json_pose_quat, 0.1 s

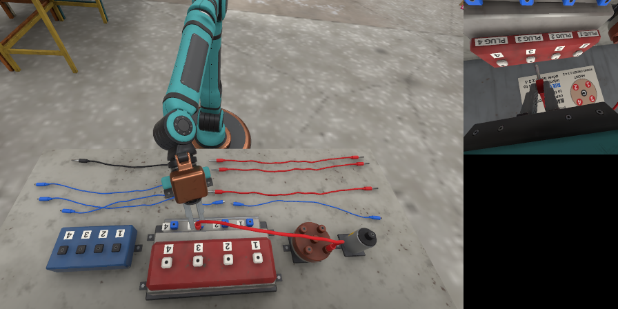R 717 -316 206, 86 -10 -50, 12 99 0, 14. Base. Camera 892 -355 720, -50 32 -81, 44 89 8
{"arm": {"position": [0.717, -0.316, 0.206], "rotation": [0.500, 0.053, 0.864, -0.030], "gripper": 0.014}, "base": [0.000, 0.000, 0.000]}

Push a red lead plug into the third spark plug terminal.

{"arm": {"position": [0.757, -0.336, 0.191], "rotation": [0.551, 0.066, 0.831, -0.041], "gripper": 0.000}}
